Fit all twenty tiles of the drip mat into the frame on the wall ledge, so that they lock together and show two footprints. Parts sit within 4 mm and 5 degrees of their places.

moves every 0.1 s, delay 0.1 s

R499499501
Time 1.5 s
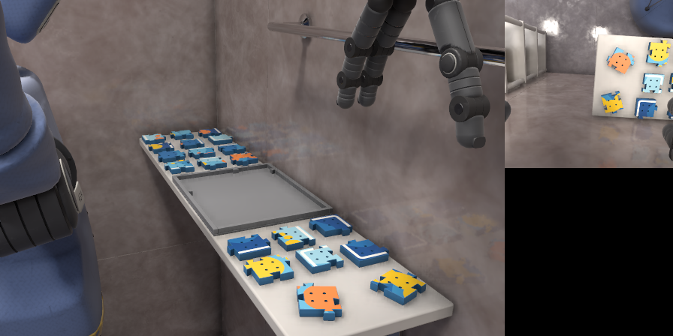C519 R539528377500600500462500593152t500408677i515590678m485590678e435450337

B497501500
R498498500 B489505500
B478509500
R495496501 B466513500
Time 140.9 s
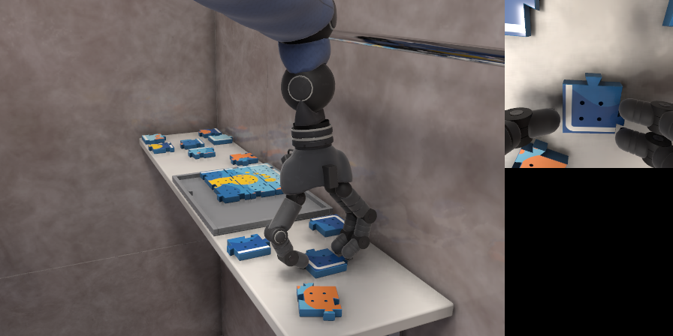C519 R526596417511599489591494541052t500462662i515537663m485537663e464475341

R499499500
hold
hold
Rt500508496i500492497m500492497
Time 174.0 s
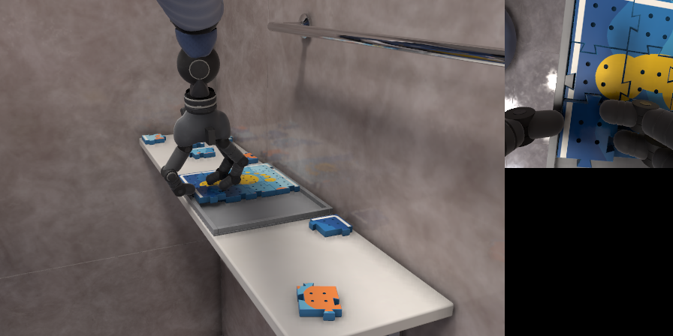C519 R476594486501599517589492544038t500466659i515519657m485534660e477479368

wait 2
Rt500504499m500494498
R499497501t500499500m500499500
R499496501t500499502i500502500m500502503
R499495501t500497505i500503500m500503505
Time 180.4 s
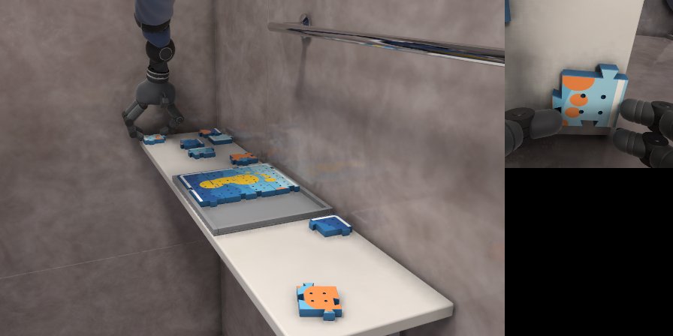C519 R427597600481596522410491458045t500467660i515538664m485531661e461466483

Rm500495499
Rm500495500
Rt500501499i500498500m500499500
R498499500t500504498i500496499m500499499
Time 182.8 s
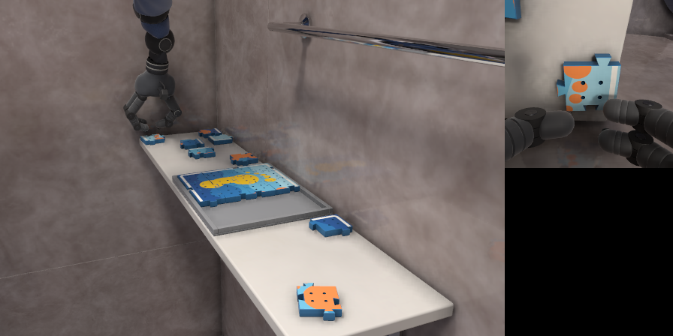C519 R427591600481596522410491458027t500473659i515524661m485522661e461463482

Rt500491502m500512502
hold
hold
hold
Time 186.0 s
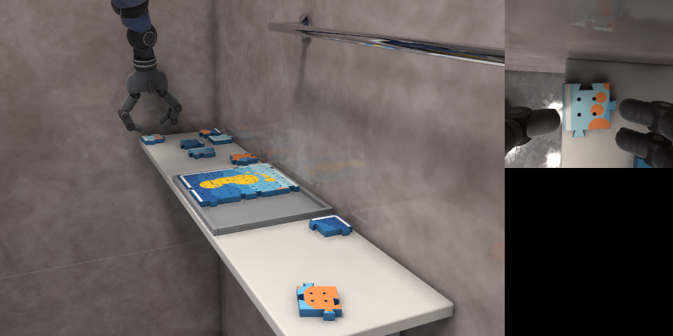C519 R429590594499598521591492540052t500462662i515537663m485537663e448442487

R498503501
hold
R499499500
hold
hold
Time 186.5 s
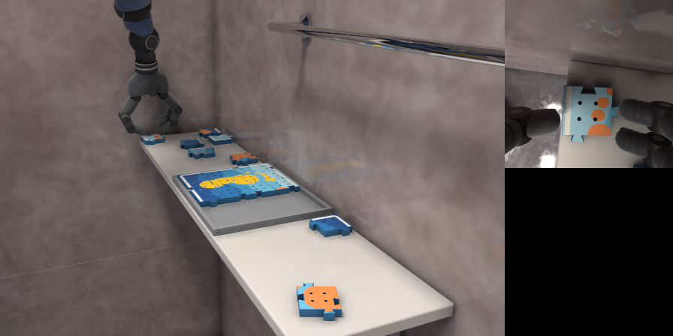C519 R429591595497597522590493544052t500462662i515537663m485537663e449443487

R498503501
R498507501
R498510501
R498510500
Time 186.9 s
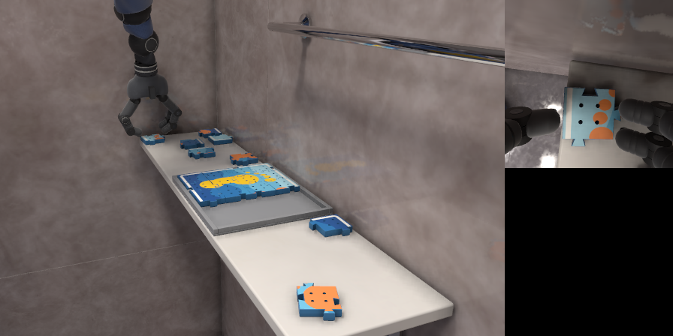C519 R428593595497597522590493544052t500462662i515537663m485537663e449444488

R499508500
R500505500
hold
hold
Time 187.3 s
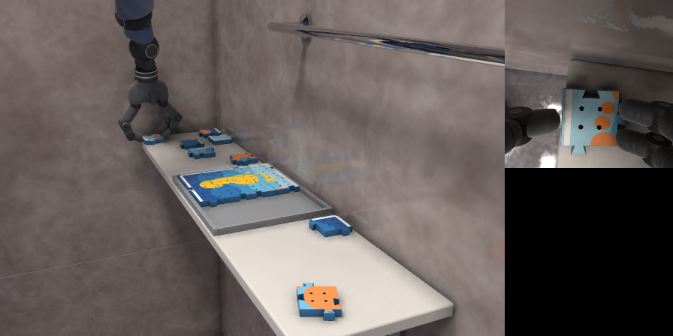C519 R428597595497597522590493543052t500462662i515537663m485537663e449447489

hold
Rt500509497i500492497m500491497
Rt500513497i500488497m500488497
Rt500511497m500489497
Rt500496500i500491499m500502500
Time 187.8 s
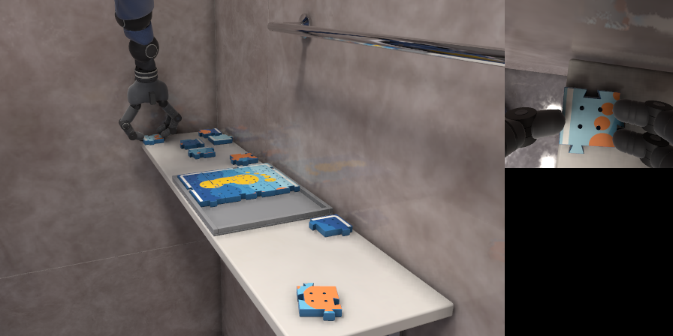C519 R428597595497597523590493543041t500467661i515529661m485534662e449447489

hold
Ri500494500
Rt500500499i500499499m500500499
Rt500503498i500499499m500498499
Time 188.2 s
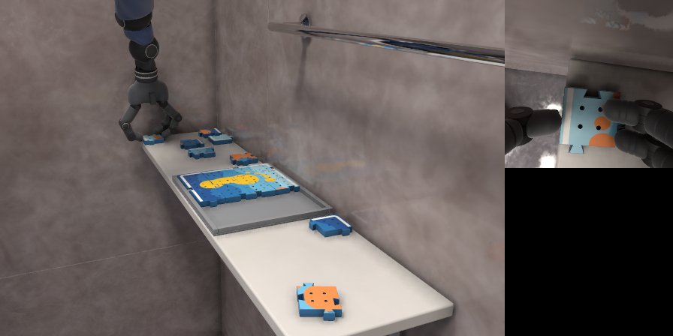C519 R428597595497597522590493543042t500463661i515521660m485535662e449447489

Rt500504498i500499499m500497498
Rt500504497
Ri500498499m500497499
Rt500503498
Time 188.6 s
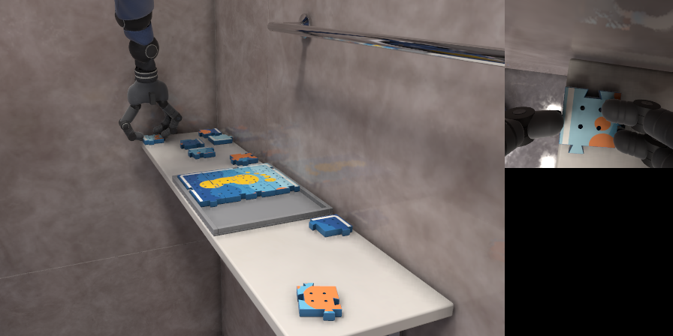C519 R428597595497597522590493543039t500466659i515520659m485535661e449447489

R499498500t500505499i500496499m500493498
Rt500506499
R499497500i500496499m500492497
R499496500t500507498i500497500m500491497
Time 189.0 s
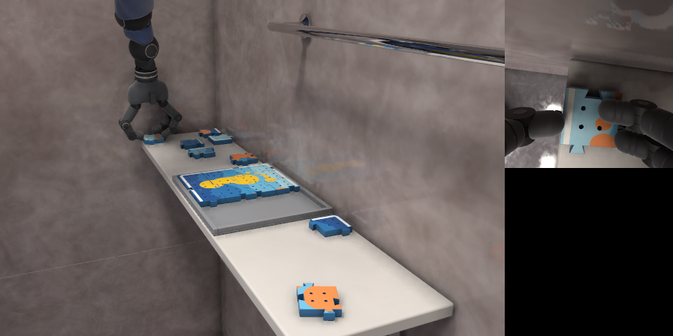C519 R428597595497597522590493543036t500467659i515517658m485535661e449447489

R499493500t500508497i500497499m500490496
R499491500t500509497m500489497
R499489500i500497499m500488496
R499489499t500510496
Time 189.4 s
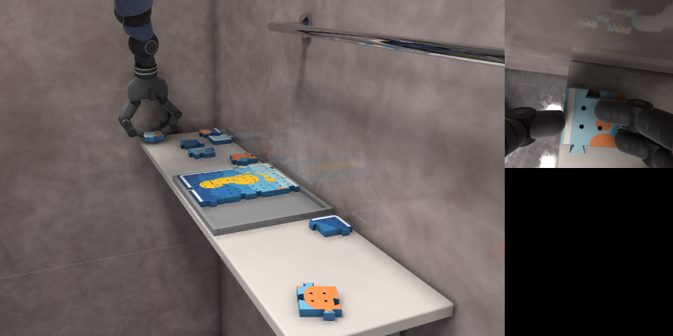C519 R428594595497597523590493543035t500467659i515514658m485535661e449445488

R499491499
Rt500511495i500498499m500486495
hold
hold
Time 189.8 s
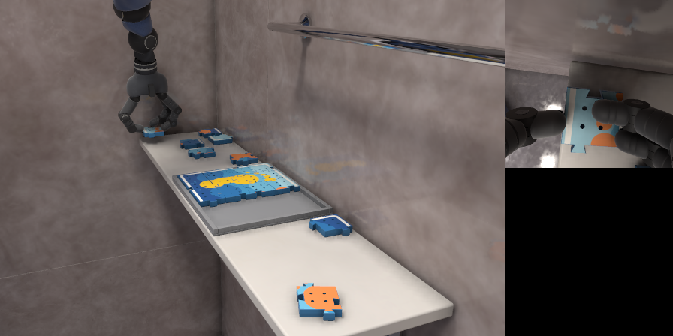C519 R428591595497597523590493543033t500468659i515511657m485536662e449443487

R499494499500501500500i500499500m500484495
R501490495500504500500
R508491485499512500500
R515495474499521499500
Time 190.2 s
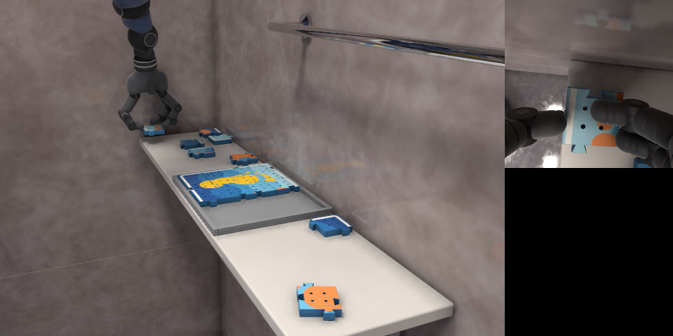C519 R429589593498597523592493539032t500468659i515510656m485536662e449442486

R522497464499528499500
R524499459499532499500e515498475
R526499457499534499500e514498475
R525499458498533499500e513499477
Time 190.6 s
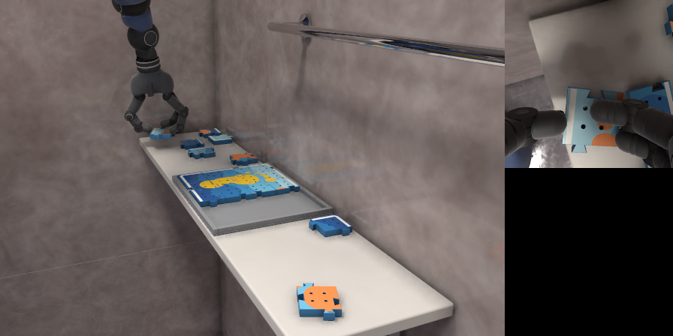C519 R439588578508598520600492498032t500468659i515510657m485536662e455440476

R524499460498533500500e512501479
R524499461498533500500
R522499459498533500500
R520499459498533499500
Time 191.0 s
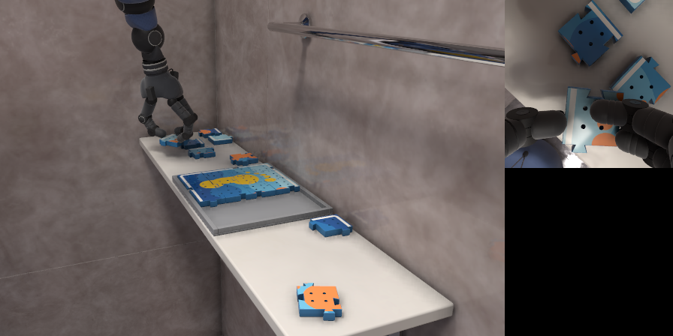C519 R450588560516598513587492452032t500469659i515510657m485536662e460440465

R519500459497533499500
R520501461497531500500e509504482
R518501467498526500500t500510496m500483493e508504483
R515502474499521500500e507505486
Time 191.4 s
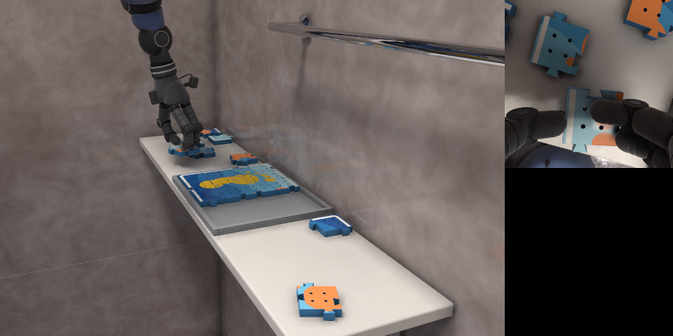C519 R458589542519598502556491418032t500469659i515510657m485536662e465441456

R507505485499512500500
R501508494499505500500
R499506500
hold
